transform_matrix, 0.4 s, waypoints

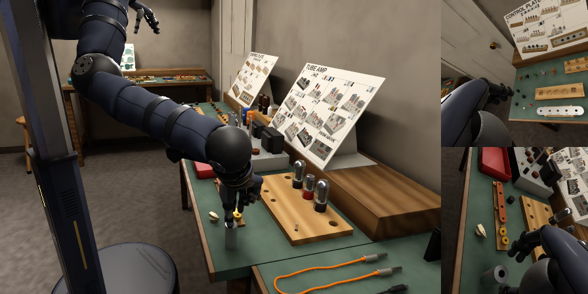R 74 -618 89, 0 0 -100, 87 49 0, 40, tips 15 20 124, 24 74 125, 6 74 125, -10 40 66, -21 39 60. L 459 329 454, 0 0 -100, -100 0 0, 96, tips 15 12 123, 21 -106 124, 4 -106 125, -13 -107 122, -28 -104 102. Base. Camera -291 -955 450, 64 66 -38, 72 -69 0
right matrix: -0.489 0.872 -0.001 0.074 0.872 0.489 -0.001 -0.618 0.000 -0.001 -1.000 0.089; gripper: 0.040; thumb: 0.015 0.020 0.124; index: 0.024 0.074 0.125; middle: 0.006 0.074 0.125; ring: -0.010 0.040 0.066; little: -0.021 0.039 0.060
left matrix: 0.000 -1.000 0.000 0.459 -1.000 0.000 0.000 0.329 0.000 0.000 -1.000 0.454; gripper: 0.096; thumb: 0.015 0.012 0.123; index: 0.021 -0.106 0.124; middle: 0.004 -0.106 0.125; ring: -0.013 -0.107 0.122; little: -0.028 -0.104 0.102
base: 0.000 0.000 0.000

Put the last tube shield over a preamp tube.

right matrix: -0.488 0.873 -0.001 0.071 0.873 0.488 -0.002 -0.615 -0.002 -0.002 -1.000 0.056
left matrix: 0.000 -1.000 0.000 0.459 -1.000 0.000 0.000 0.330 0.000 0.000 -1.000 0.454
